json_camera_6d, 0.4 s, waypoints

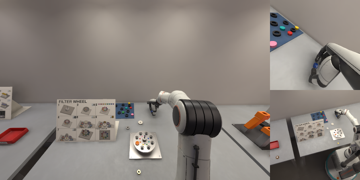R 167 224 906, -5 89 45, -12 -46 88, 17, tips 24 39 155, 24 94 157, 9 61 106, -14 57 94, -30 56 85. Base. Camera 629, 0 -88 -47
{"arm": {"position": [0.167, 0.224, 0.906], "rotation": [-0.992, 0.005, -0.127, -0.116, -0.455, 0.883], "gripper": 0.017, "thumb": [0.024, 0.039, 0.155], "index": [0.024, 0.094, 0.157], "middle": [0.009, 0.061, 0.106], "ring": [-0.014, 0.057, 0.094], "little": [-0.030, 0.056, 0.085]}, "base": [0.000, 0.000, 0.000]}

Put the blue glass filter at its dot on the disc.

{"arm": {"position": [0.164, 0.222, 0.907], "rotation": [-0.845, -0.423, -0.327, -0.111, -0.459, 0.881], "gripper": 0.017, "thumb": [0.024, 0.039, 0.155], "index": [0.025, 0.094, 0.157], "middle": [0.009, 0.061, 0.106], "ring": [-0.014, 0.057, 0.094], "little": [-0.030, 0.056, 0.085]}, "base": [0.000, 0.000, 0.000]}
